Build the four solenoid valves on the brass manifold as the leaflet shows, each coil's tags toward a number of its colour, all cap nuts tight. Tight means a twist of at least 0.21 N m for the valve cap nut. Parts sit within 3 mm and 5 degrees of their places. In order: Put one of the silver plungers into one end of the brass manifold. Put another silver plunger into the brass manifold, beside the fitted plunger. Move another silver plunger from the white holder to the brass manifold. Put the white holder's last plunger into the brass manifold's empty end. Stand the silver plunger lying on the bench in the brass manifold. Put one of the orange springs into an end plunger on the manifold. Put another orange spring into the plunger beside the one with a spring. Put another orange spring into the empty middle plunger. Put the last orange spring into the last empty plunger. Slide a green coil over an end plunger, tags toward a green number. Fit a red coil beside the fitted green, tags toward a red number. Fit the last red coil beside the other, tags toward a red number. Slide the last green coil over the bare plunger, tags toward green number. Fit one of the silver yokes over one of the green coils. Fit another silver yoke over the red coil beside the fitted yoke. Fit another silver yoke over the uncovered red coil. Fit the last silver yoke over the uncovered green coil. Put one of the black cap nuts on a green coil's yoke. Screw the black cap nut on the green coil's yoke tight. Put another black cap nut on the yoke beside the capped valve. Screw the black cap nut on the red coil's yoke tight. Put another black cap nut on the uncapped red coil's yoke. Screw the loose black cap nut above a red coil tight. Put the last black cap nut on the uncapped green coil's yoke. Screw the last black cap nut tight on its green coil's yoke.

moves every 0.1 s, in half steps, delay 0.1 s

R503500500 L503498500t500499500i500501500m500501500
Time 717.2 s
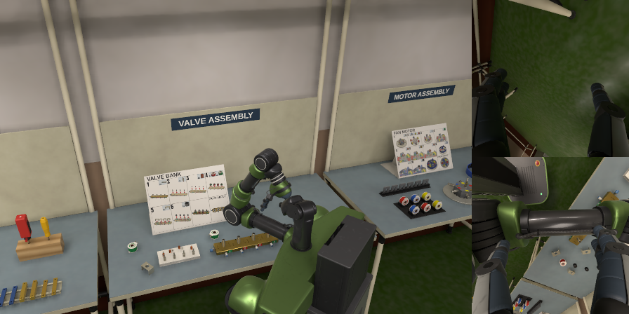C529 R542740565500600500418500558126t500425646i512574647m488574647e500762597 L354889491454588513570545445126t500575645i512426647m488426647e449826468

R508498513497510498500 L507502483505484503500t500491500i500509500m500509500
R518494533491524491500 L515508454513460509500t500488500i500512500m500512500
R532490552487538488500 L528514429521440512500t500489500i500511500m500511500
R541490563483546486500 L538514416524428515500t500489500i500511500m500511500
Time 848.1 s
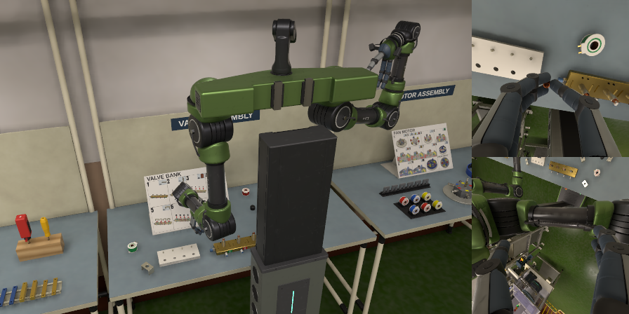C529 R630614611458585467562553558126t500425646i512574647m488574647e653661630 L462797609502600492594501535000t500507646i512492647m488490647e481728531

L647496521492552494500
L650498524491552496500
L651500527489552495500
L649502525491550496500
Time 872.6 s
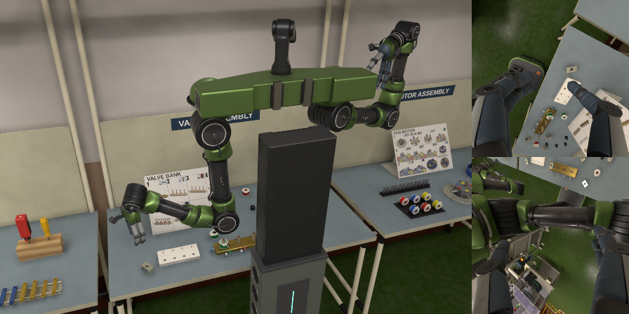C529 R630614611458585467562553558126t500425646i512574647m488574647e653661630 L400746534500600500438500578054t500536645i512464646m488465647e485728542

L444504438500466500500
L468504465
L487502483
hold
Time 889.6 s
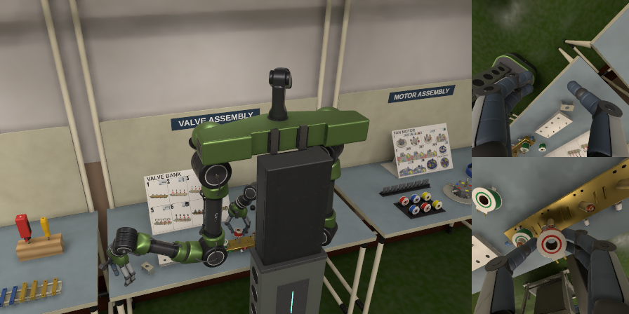C529 R499800610500600495599499490035t500474645i512526647m488527647e589765569 L388785521500600500421500561054t500536645i512464646m488465647e475766539

R504508508
R503508510498500499500
R503510510
R501510508497500498500
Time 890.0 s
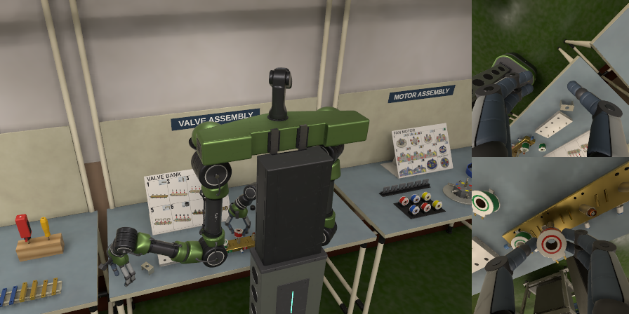C529 R500802612501600493599499490035t500474645i512526647m488527647e588765569 L388785521500600500421500561054t500536645i512464646m488465647e475766539

R503508507
R504510505
R505508503
R506506502t500516495m500484495
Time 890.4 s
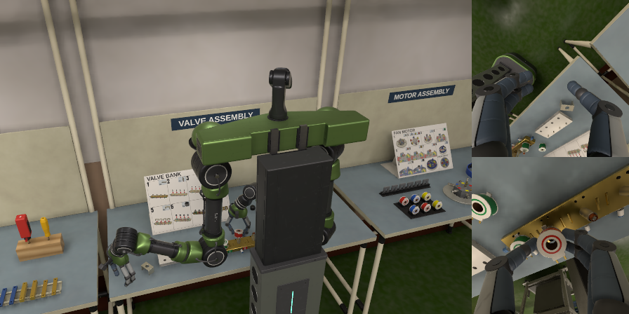C529 R500804613502600492599497490035t500474645i512526646m488527647e587766570 L388785521500600500421500561054t500536645i512464646m488465647e475766539

R507504497
R503502495
R501502491
R499504492
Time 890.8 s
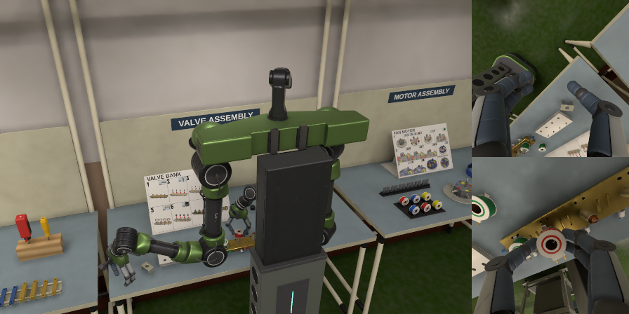C529 R500805613502600492599498490035t500474645i512525646m488526647e588765570 L388785521500600500421500561054t500536645i512464646m488465647e475766539

R499502492503500500500
R500502493508500499500
R501500491516500499500
R503502492521500498500
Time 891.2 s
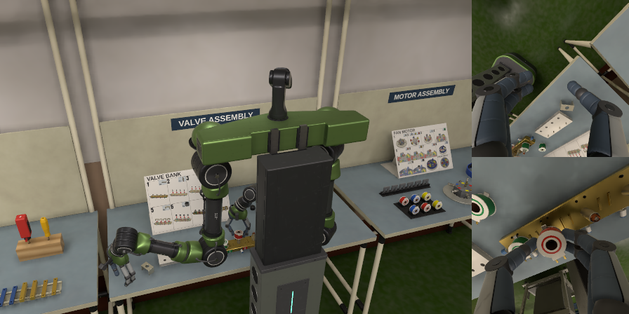C529 R500805613502600494599497490035t500474645i512525646m488527647e588765570 L388785522500600500421500561054t500536645i512464646m488465647e475766539

R503504492524500497500
R502504494524500497500
R502506494524500497500
R502508494518500498500
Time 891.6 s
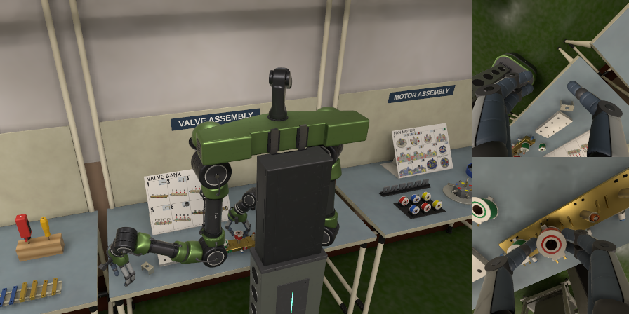C529 R500806612504599509599497489035t500474645i512525646m488527647e593765569 L388785521500600500421500561054t500536645i512464646m488465647e475766539

R502510497
R501512498
R503514500
R503514500
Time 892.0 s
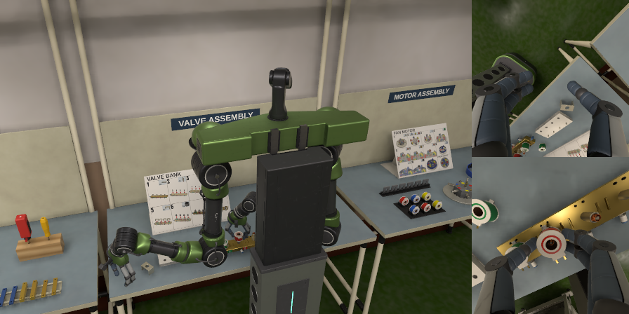C529 R500808612505599515599497489035t500474645i512525646m488527647e594765569 L388785521500600500421500561054t500536645i512464646m488465647e475766539

R503514500
R503512500
R503512500
R503512500
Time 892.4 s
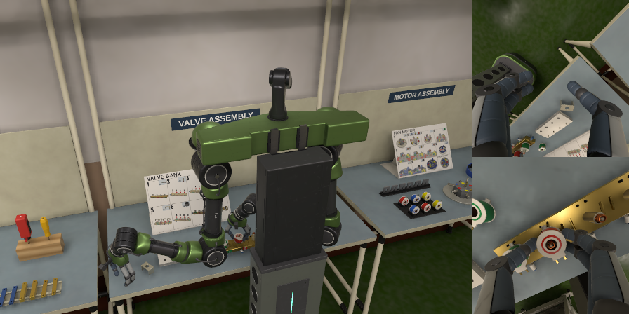C529 R500811612505599515599497489035t500474645i512525646m488526647e594765568 L388785521500600500421500561054t500536645i512464646m488465647e475766539

R503514500
R503514500
R503514500
R503512500
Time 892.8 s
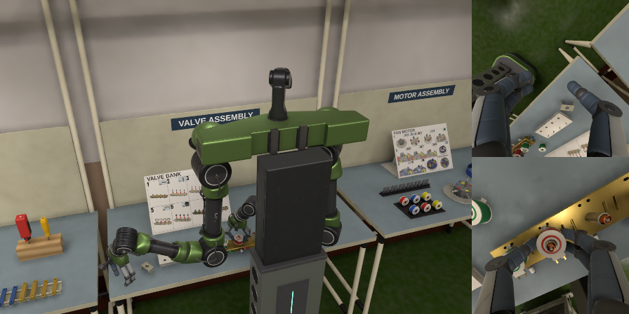C529 R500813612505599515599497489035t500474645i512525646m488526647e595765568 L388785521500600500421500561054t500536645i512464646m488465647e475766539

hold
hold
R503498500
hold
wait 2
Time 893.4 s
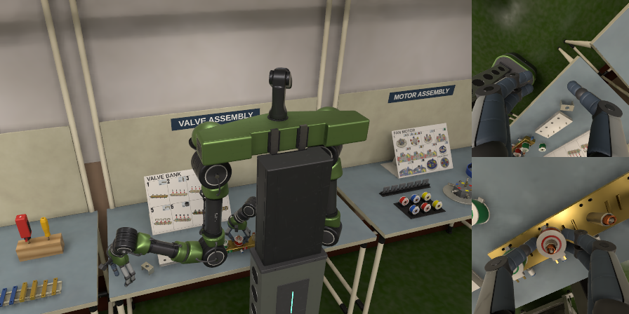C529 R500814612504599515599497489035t500474645i512525646m488526647e595765568 L388785521500600500421500561054t500536645i512464646m488465647e475766539

Rt500515496m500486496
R503500500t500507498i500494498m500493498
Rt500499500i500501500m500501500
Rt500499500i500502500m500502500
Rt500498500i500503500m500503500
Rt500497500i500504500m500504500
Rt500491500i500509500m500508500
hold
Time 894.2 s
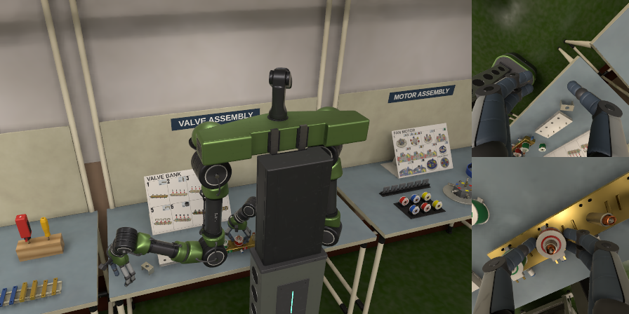C529 R500814612505599515599497489043t500470645i512529646m488531647e595765568 L388785521500600500421500561054t500536645i512464646m488465647e475766539

hold
Rm500502500
hold
R501494498
R501486498
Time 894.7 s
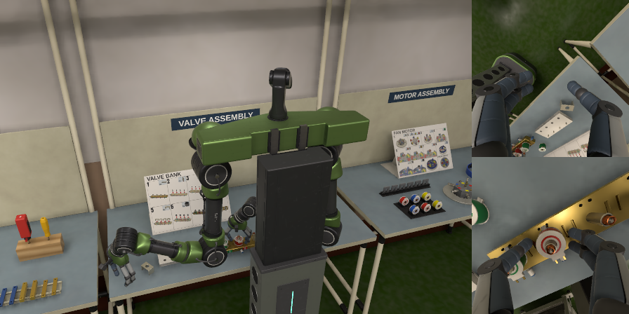C529 R500814612505599515599497489056t500463645i512536646m488536647e595765568 L388785521500600500421500561054t500536645i512464646m488465647e475766539

R501476498
R501464498
R514452505500502500500
R532438510500508500500
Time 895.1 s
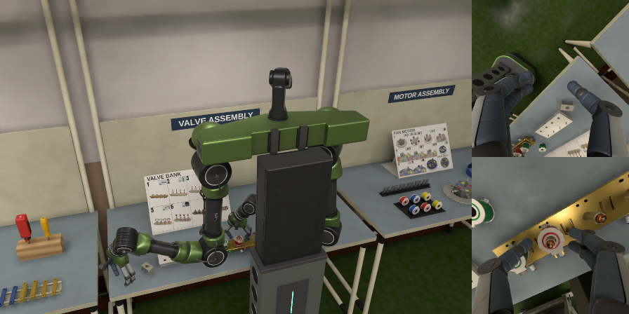C529 R500810612504599515599497489056t500463645i512536646m488536647e594765568 L388785521500600500421500561054t500536645i512464646m488465647e475766539

R567444523500518500500
R604462537500530500500
R631482547500540500500
R642492550501546498500
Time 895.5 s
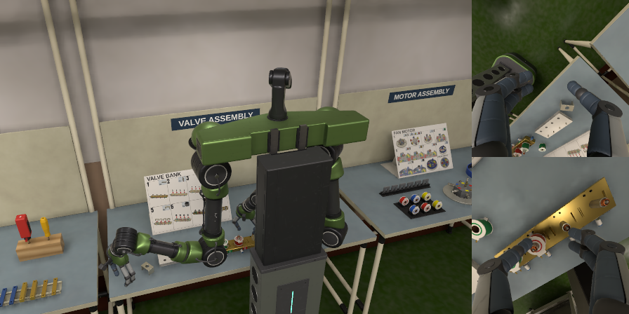C529 R513801617506599514597498477056t500463645i512536646m488536647e599764565 L388785521500600500421500561054t500536645i512464646m488465647e475766539

R642500552501550498500
R638510554501552498500
R614528547501544498500
R579548534501532498500
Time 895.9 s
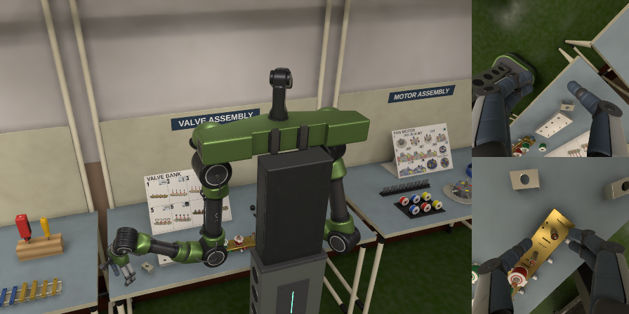C529 R540802627510599511584498446056t500463645i512536646m488536647e605759547 L388785521500600501421500561054t500536645i512464646m488465647e475766539

R545548520501520498500
R520530510
hold
hold
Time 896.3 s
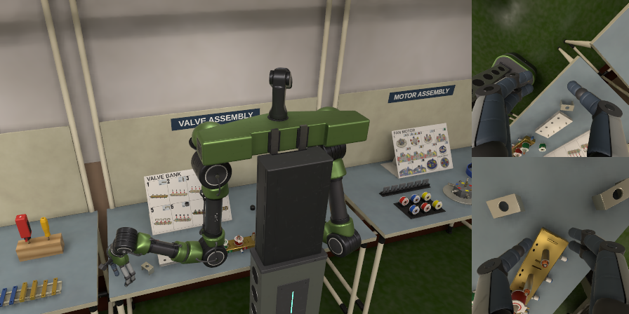C529 R545808629511599510579497439056t500463645i512536646m488536647e604758544 L388785521500600500421500561054t500536645i512464646m488465647e475766539

hold
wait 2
R500502500
hold
hold
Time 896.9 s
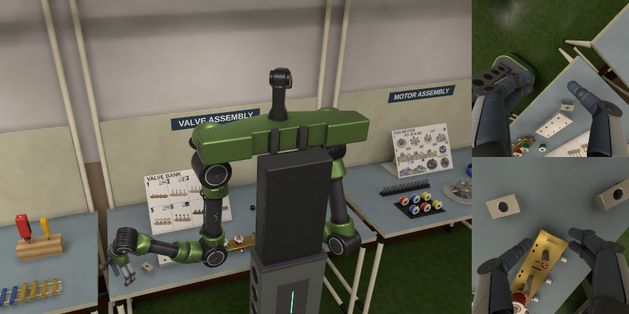C529 R545809629512599511579497439056t500463645i512536646m488536647e604758544 L388785521500600500421500561054t500536645i512464646m488465647e475766539

R502500501
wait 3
R500496500 L503496500
R500486500e502486501 L503486500e502486501
R500472500e502472501 L502472501e502472501
R501456498e500458500 L500456500e500458500
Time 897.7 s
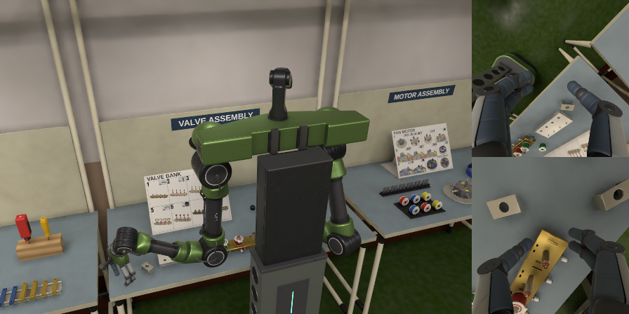C529 R545808630512599511579497439056t500463645i512536646m488536647e604758544 L388784521500600500421500561054t500536645i512464646m488465647e475765539

R501446498e500452500 L500444500e496452499
R503440500e500450500 L501438498e494450498
R502444501e500450500 L501442498e498450499
R502448501e500450500 L501446498e500450500
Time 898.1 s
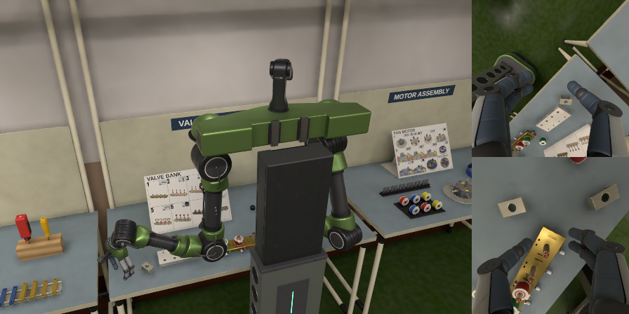C529 R545799629512599511579497439056t500463645i512536646m488536647e604750544 L388775521500600500421500561054t500536645i512464646m488465647e474757538

R500448500e502450501 L503450500e500450500
R501448498e502450501 L502450501e500450500
R501450498e502450501 L502450501e500450500
R503450500e500450500 L500450500e500450500
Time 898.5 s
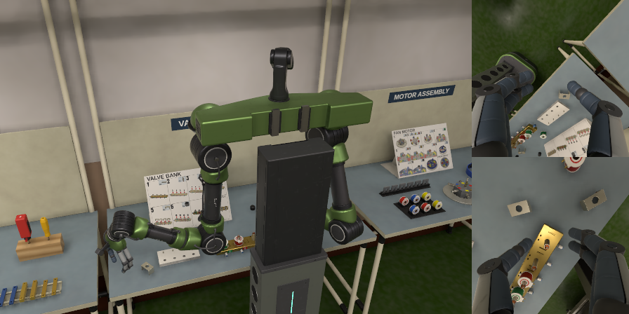C529 R545790630512599511579497439056t500463645i512536646m488536647e604741544 L388766521500600500420500561054t500536645i512464646m488465647e474748538

R502452501e500450500 L501450498e502450501
R502452501e500450500 L501450498e502450501
R500450500e502450501 L503448500e502450501
R501450498e502450501 L503450500e502450501
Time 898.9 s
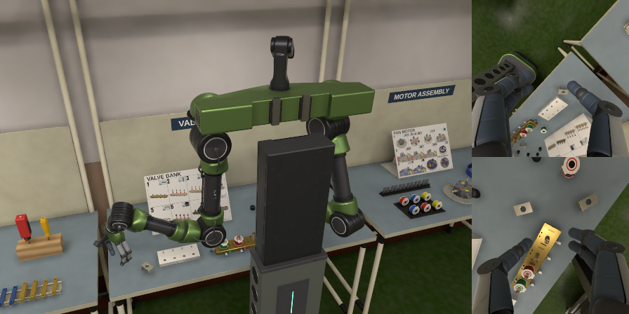C529 R545781630512599511579497439056t500463645i512536646m488536647e604732544 L388757521500600500420500561054t500536645i512464646m488465647e474739538

R501452498e502450501 L503452500e502450501
R503462500e501450498 L500462500e506450502
R502476501e500464500 L500474500e506464502
hold
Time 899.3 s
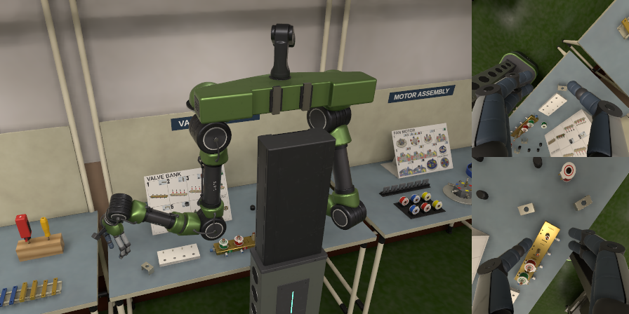C529 R545772630512599511579497439056t500463645i512536646m488536647e604721544 L388748521500600500421500561054t500536645i512464646m488465647e475729539

hold
R501498498
hold
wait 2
R534498522497504500500
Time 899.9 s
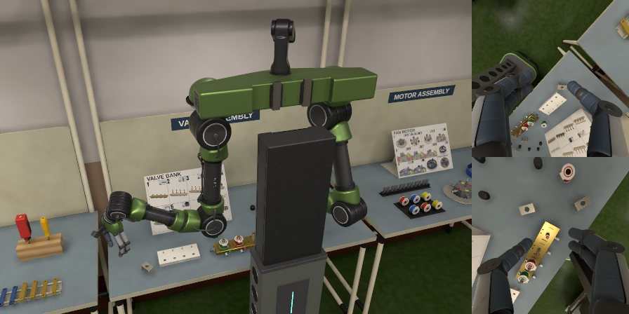C529 R545771630512599511579497439056t500463645i512536646m488536647e604721544 L388747522500600500421500561054t500536645i512464646m488465647e475728539

R568500546495512504500
R602500568491520506500
R621504579489524505500
R631522579491530506500
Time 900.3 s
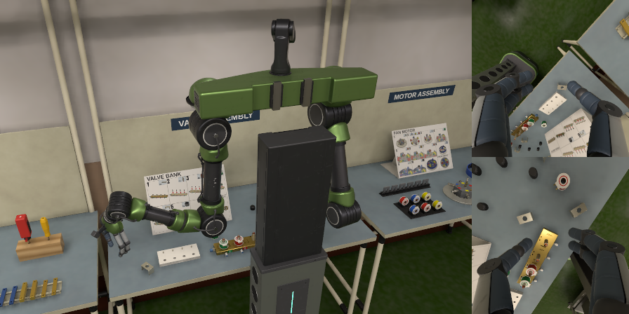C529 R555772636510599507575497434056t500463645i512536646m488536647e596722541 L388747521500600500421500561054t500536645i512464646m488465647e475728539

R629552570494534505500
R612590550497536508500
R588622531500536507500
R560642513501534508500
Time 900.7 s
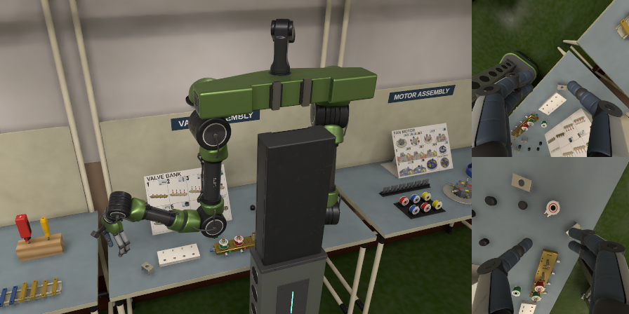C529 R578782649505600500559497420056t500463645i512536646m488536647e580725549 L388747522500600500421500561054t500536645i512464646m488465647e475728539

R536646501503532507500
R520628497503524507500
R507604497502518504500 L501500498
R502564501
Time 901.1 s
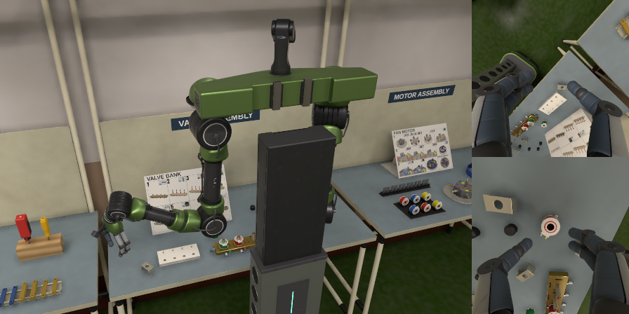C529 R585806650500600500544500410056t500463645i512536646m488536647e579726553 L388747521500600500421500561054t500536645i512464646m488465647e475728539

R499534502
hold
R500502500500500500500
hold
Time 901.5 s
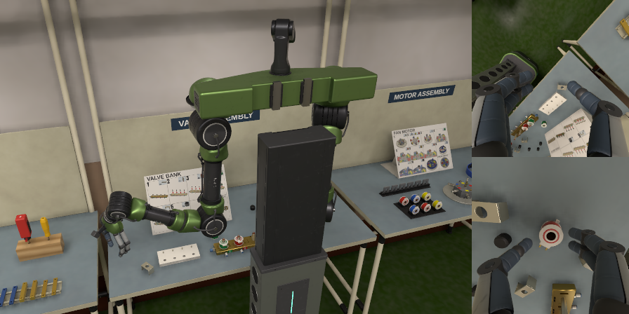C529 R584813650500600500542500409056t500463645i512536646m488536647e579726554 L388747522500600500421500561054t500536645i512464646m488465647e475728539

hold
R501514498500502500500
R500526497
R500532497500502500500
R500528500
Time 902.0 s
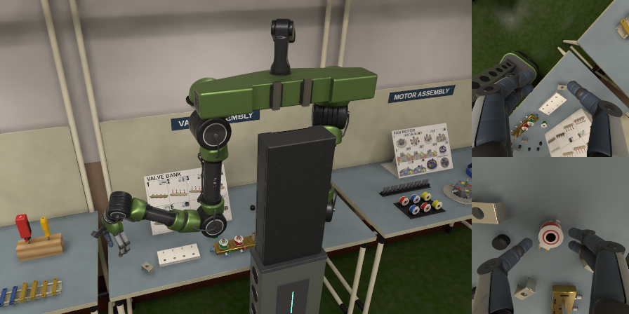C529 R584815650500600500541500409056t500463645i512536646m488536647e579726555 L388747521500600500421500561054t500536645i512464646m488465647e475728539

R500522500
R501516498
R501508498
hold
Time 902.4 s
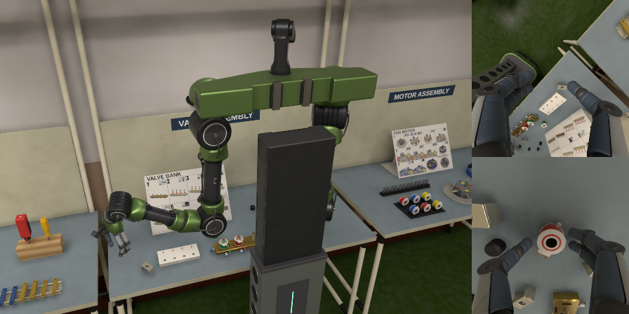C529 R584819650500600500541500409056t500463645i512536646m488536647e580727557 L388747522500600500421500561054t500536645i512464646m488465647e475728539

hold
hold
Rt500505500i500495500m500495500
hold
Ri500495500m500495500
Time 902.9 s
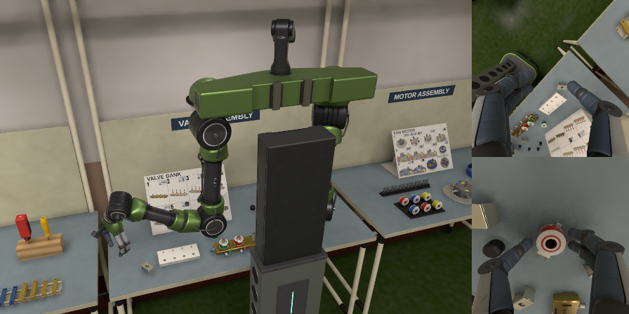C529 R584819650500600500541500409052t500465645i512534646m488534647e580727557 L388747522500600500421500561054t500536645i512464646m488465647e475728539

Rt500505500i500495500m500495500
Rt500505500i500495500m500495500
Ri500495500m500495500
Rt500504500i500495500m500495500
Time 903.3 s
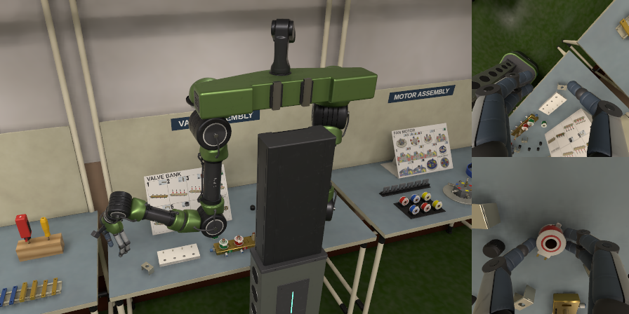C529 R584819650500600500541500409040t500471645i512528647m488528647e580727557 L388747522500600500421500561054t500536645i512464646m488465647e475728539

Rt500504500i500495500m500495500
Rt500499500i500501500m500498500
Rt500506499i500495499m500495499
Rt500513496i500490497m500491497
Rt500518494i500486496m500487496
Rm500487496
Rt500517495i500486496m500486496
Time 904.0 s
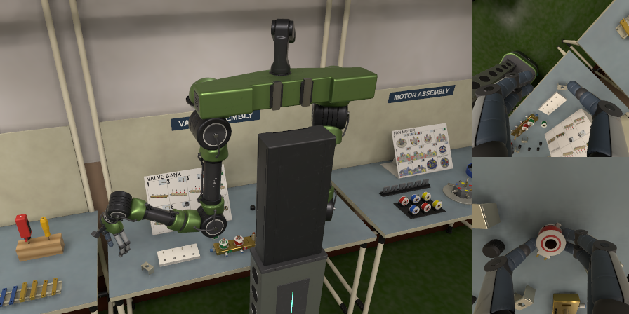C529 R584819650500600500541500409035t500473645i512526646m488525647e580727557 L388747522500600500421500561054t500536645i512464646m488465647e475728539

R500494500t500516495
R502486501
R500470500501486498500
R495452497501462496500
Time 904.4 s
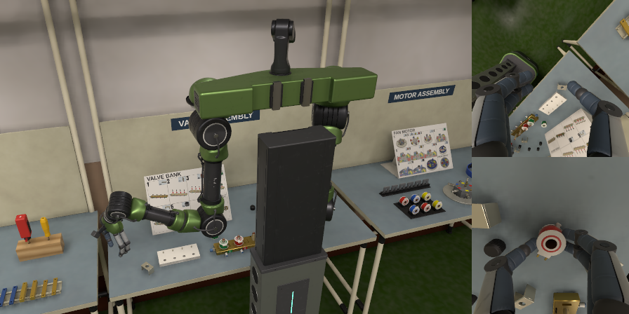C529 R584818650500600500541500409034t500474645i512526646m488525647e579727556 L388747522500600500421500561054t500536645i512464646m488465647e475728539

R489438495503440495500
R483438490505428493500
R477444484506424495500
R473454479506422495500
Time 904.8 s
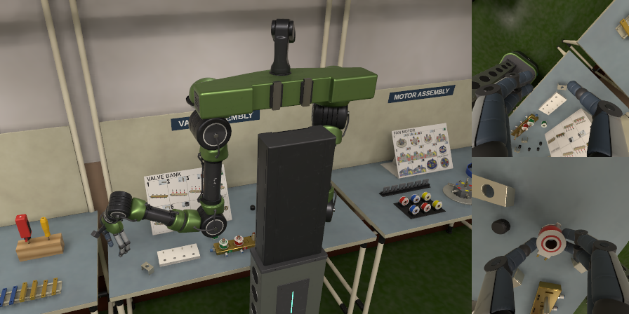C529 R582809650503600502566500425034t500474645i512526646m488525647e579726554 L388747522500600500421500561054t500536645i512464646m488465647e475728539

R469462475508422496500
R466470476510422497500
R463478476510422497500
R463484476508424499500
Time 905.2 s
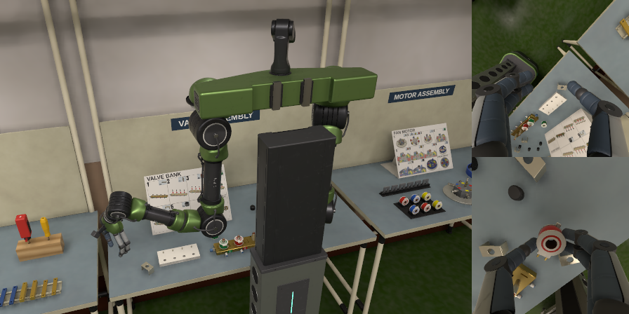C529 R577802646504599509593500464034t500474645i512526646m488525647e579726551 L388747522500600500421500561054t500536645i512464646m488465647e475728539

R452488471508424499500
R434490465507426500500
R412494452509428501500
R393498436512432504500
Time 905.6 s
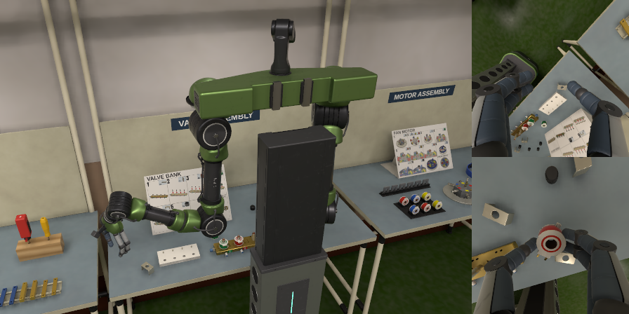C529 R568800641499599516599499510034t500474645i512526646m488525647e581725550 L388747522500600500421500561054t500536645i512464646m488465647e475728539

R384500425513434507500
R381498415509434509500
R380496417504434508500
R377498422499436504500
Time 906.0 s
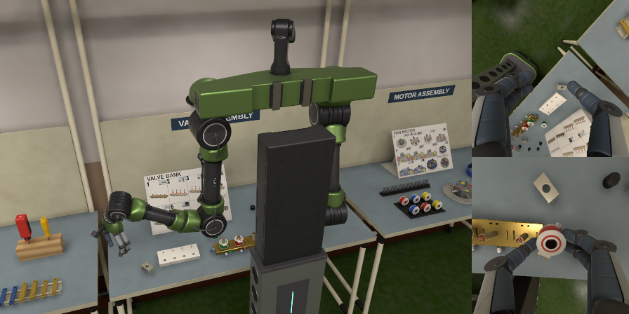C529 R548799629490597521587499550034t500474645i512526646m488525647e589724545 L388747521500600500421500561054t500536645i512464646m488465647e475728539

R386500433499444502500
R407500444497456500500
R439500459499472502500
R467502477498486503500
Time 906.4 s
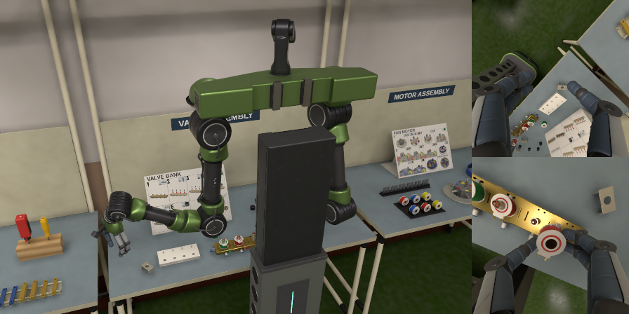C529 R528799616483597516564499577034t500474645i512526646m488525647e597725552 L388747521500600500421500561054t500536645i512464646m488465647e475728539

R490504490
R500504497
hold
hold
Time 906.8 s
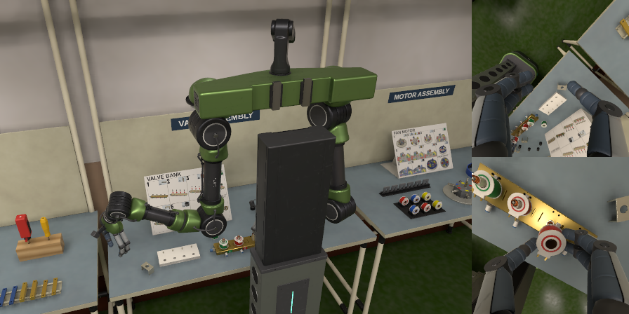C529 R524800613481597514559500581034t500474645i512526646m488525647e597725554 L388747521500600500421500561054t500536645i512464646m488465647e475728539

hold
R499502502
R496504502
R495506504
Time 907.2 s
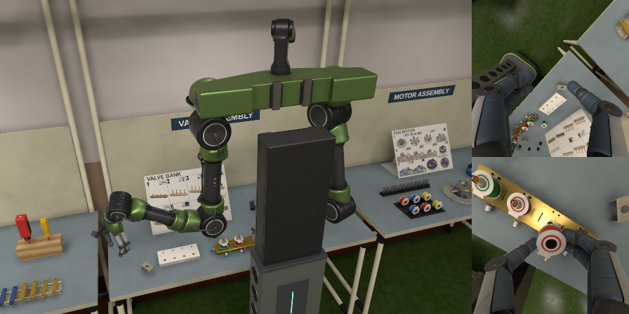C529 R523800614480597514559500581034t500474645i512526646m488525647e597725555 L388747521500600500421500561054t500536645i512464646m488465647e475728539

R494508505503500500500
R494508505
R495508504
R495508504
